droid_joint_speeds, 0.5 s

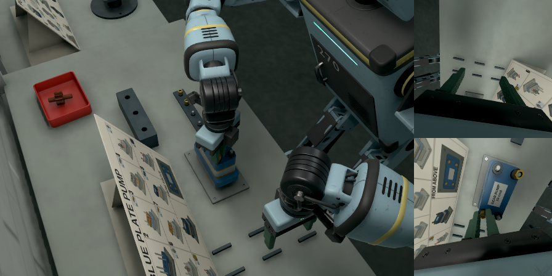R joints 128 0 -102 77 -74 82 134, 496 61 145, 0 0 -100, -87 -49 0, 14. L joints 120 60 -82 106 97 -102 -42, 473 324 198, 0 0 -100, 100 1 0, 78. Torso joints 431. Base. Camera 775 598 992, -26 -55 -79, -90 44 -1

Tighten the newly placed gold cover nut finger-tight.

[0.00, 0.00, 0.00, 0.00, 0.00, -0.01, 0.03, 0.74, 0.00, 0.00, 0.00, 0.00, 0.00, 0.00, -0.01, 0.29, 0.000, 0.000, 0.000, 0.000]
